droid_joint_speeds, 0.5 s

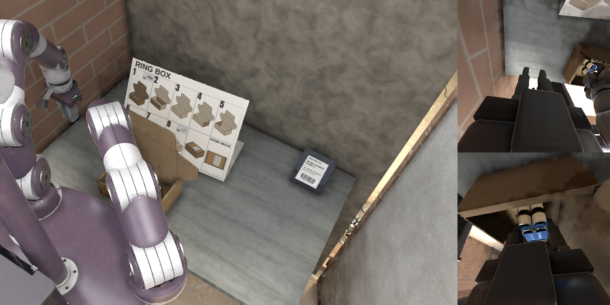R joints -55 54 16 74 -16 56 -24, 333 118 932, 0 -39 -92, 100 0 0, 52. L joints 30 10 26 108 0 36 -29, 352 357 1063, -1 0 -100, 0 -100 0, 21. Torso joints 798. Base. Camera -202 -430 2056, 56 24 -79, 49 -87 9

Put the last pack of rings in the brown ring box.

[0.00, 0.06, 0.00, -0.05, -0.01, 0.00, 0.01, 0.55, 0.00, 0.00, 0.00, 0.00, 0.00, 0.00, 0.00, 0.78, 0.000, 0.000, 0.000, 0.000]
